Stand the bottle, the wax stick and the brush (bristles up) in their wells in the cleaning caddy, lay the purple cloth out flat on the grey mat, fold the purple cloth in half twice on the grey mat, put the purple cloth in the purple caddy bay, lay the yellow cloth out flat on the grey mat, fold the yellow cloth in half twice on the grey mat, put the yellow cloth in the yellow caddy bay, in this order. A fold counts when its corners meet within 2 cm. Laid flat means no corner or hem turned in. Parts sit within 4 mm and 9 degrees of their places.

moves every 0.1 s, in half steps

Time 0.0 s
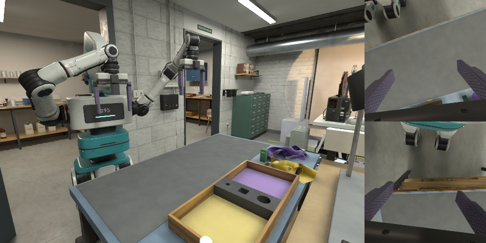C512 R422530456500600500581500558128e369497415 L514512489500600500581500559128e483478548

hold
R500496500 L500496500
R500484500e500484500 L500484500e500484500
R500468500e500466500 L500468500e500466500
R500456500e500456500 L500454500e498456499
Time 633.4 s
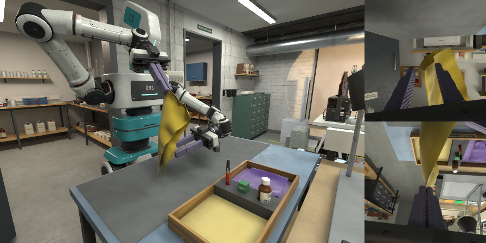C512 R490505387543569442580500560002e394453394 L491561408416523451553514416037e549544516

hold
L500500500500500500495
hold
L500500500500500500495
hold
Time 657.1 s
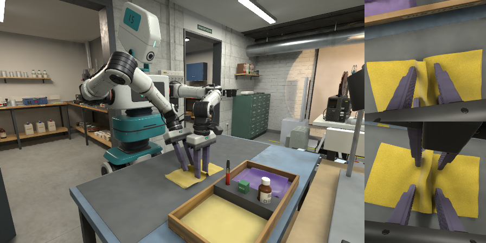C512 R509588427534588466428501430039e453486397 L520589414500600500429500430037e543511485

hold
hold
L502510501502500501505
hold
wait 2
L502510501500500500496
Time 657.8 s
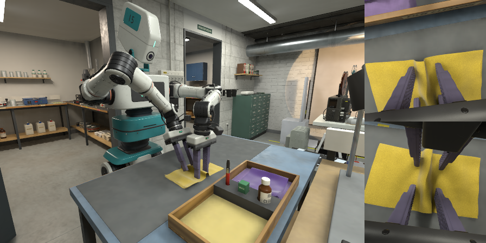C512 R509588427534588466428501430039e453486397 L520589414500600500429500430042e543511485

hold
hold
hold
hold
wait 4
L500510500500500500504
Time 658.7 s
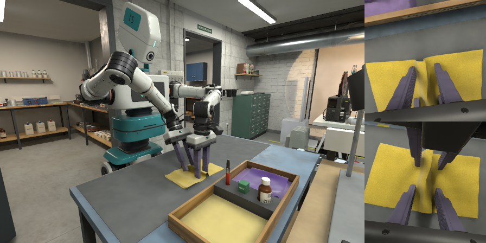C512 R509588427534588466428501430039e453486397 L520589414500600500429500430038e543511485

hold
hold
L502510501502500501496
hold
hold
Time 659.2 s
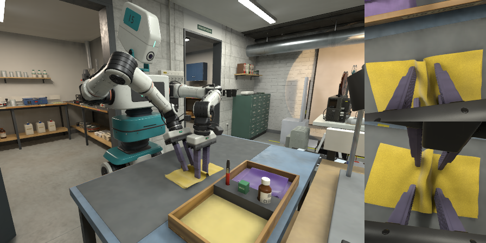C512 R509588427534588466428501430039e453486397 L520589414500600500429500430038e543511485

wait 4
L502510501500500500504
hold
hold
L502510501502500501496
hold
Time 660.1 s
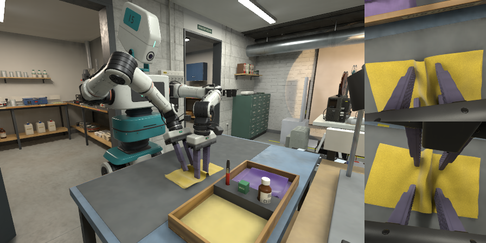C512 R509588427534588466428501430039e453486397 L520589414500600500429500430042e543511485

hold
hold
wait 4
L500510500500500500504
hold
hold
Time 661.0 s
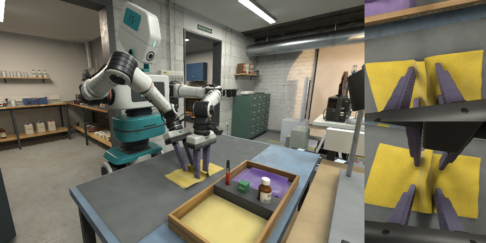C512 R509588427534588466428501430039e453486397 L520589414500600500429500430042e543511485

L500510503500500500496
hold
hold
hold
hold
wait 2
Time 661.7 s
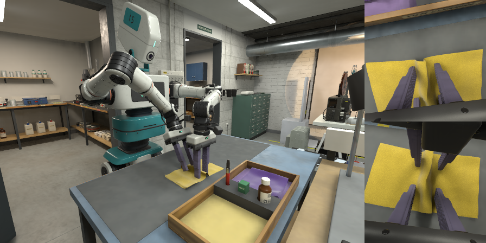C512 R509588427534588466428501430039e453486397 L520589414500600500429500430038e543511486

R500508500502500501495 L502510501502500501495
hold
L500510500500500500495
hold
R498508499502500501495
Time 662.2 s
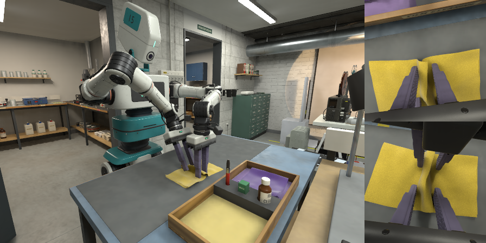C512 R509588427534588466428501430035e453486397 L520589414500600500429500430028e543511486

hold
R498508499500500500497
hold
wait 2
R500508500
hold
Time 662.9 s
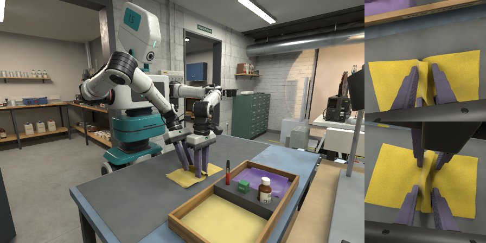C512 R509588426534588466428501430027e453486397 L520589414500600500429500430028e543511485

R500508500500500503504
hold
R500508500502500501500
hold
R498508499502500501495
hold
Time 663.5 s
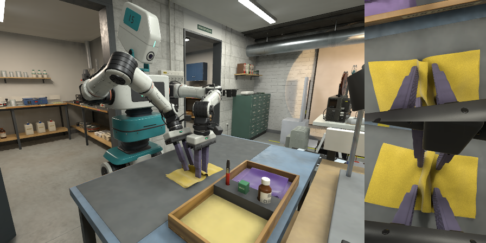C512 R509588427533588466428500430031e453486397 L520589414500600500429500430028e543511486

hold
hold
hold
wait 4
R498508499502500501505
hold
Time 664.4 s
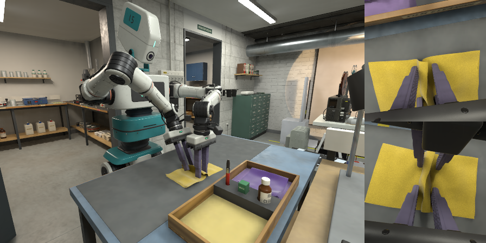C512 R509588426534588467429501430026e453486397 L520589414500600500429500430028e543511485

hold
hold
hold
R498508499500502500495
hold
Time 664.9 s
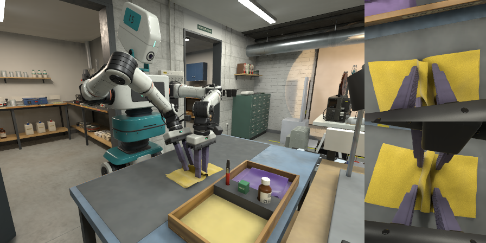C512 R509588427534588466428501431031e453486397 L520589414500600500429500430028e543511486

hold
hold
hold
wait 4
R500508500500498503505
hold
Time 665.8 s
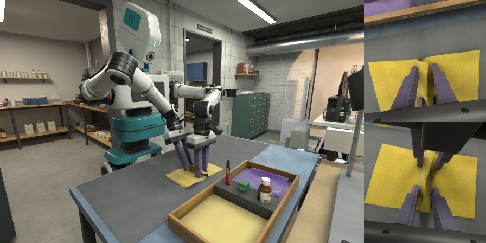C512 R509588426534588466428501431026e454486397 L520589414500600500429500430028e543511485

R500508500502500501500
hold
R498508499502500501505
R498508499502500501495
hold
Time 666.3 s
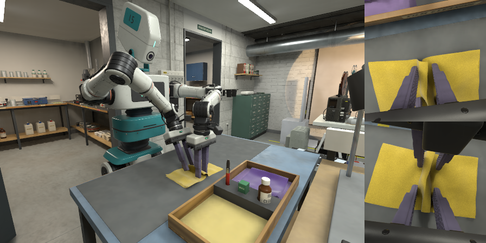C512 R510588427534588466429501430031e453486397 L520589414500600500429500430028e543511486

hold
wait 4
R498508499502500501505
hold
hold
hold
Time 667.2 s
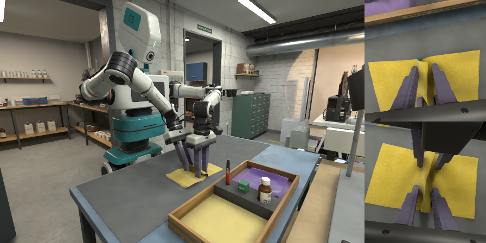C512 R509588426534588467429501430026e453486397 L520589414500600500429500430028e543511486

R500508500500502500505
R500508500500502500505
R498508499500500503495
hold
hold
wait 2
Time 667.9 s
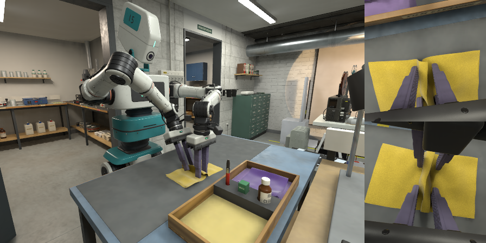C512 R510588426533588466428500430027e454486397 L520589414500600500429500430028e543511485

R498508499502500501495 L502510501502500501495
hold
hold
hold
hold
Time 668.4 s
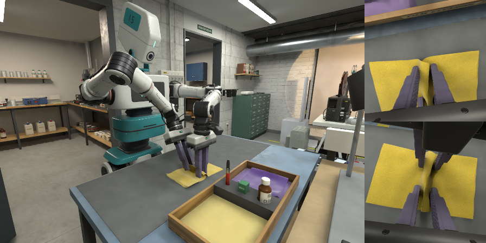C512 R510588426533588466428501430022e453486397 L520589414500600500429500430024e543511485

L502510501501500498496
hold
hold
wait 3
L502510501502500501504
hold
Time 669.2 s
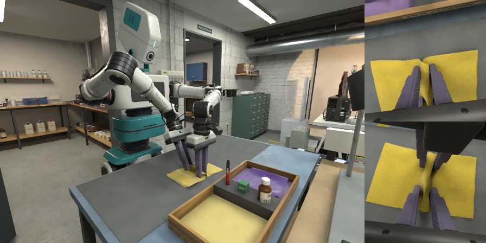C512 R510588426533588466428501430022e453486397 L520589414500600500429500430020e543511485

hold
hold
hold
L502510501500500500496
hold
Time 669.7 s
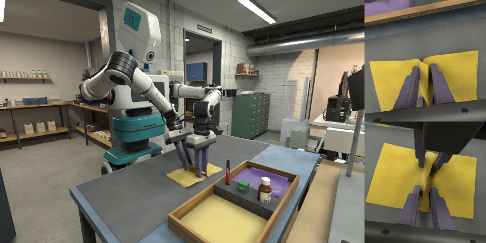C512 R510588426533588466428501430022e453486397 L520589414500600500429500430024e543511485

hold
hold
hold
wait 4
L502510501501500498504
hold
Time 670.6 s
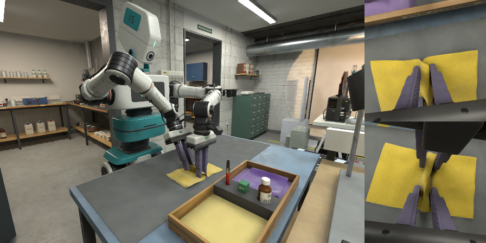C512 R510588426533588466428501430022e453486397 L520589414500600500429500430020e543511485

hold
hold
hold
L502510501502500501496
hold
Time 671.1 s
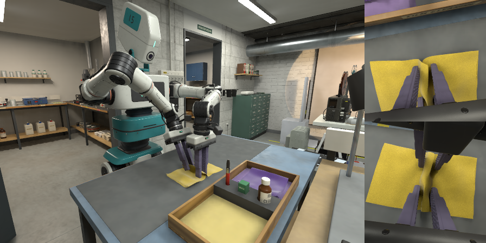C512 R510588426533588466428501430022e453486397 L520589414500600500429500430024e543511485

hold
hold
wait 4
L502510501500500500504
hold
hold
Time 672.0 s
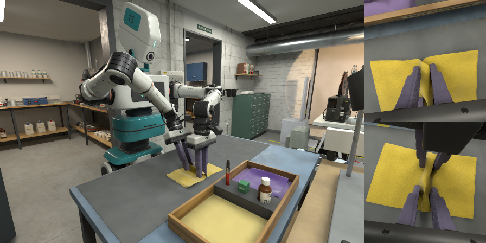C512 R510588426533588466428501430022e453486397 L520589414500600500429500430021e543511485

hold
hold
L502510501501500498495
hold
hold
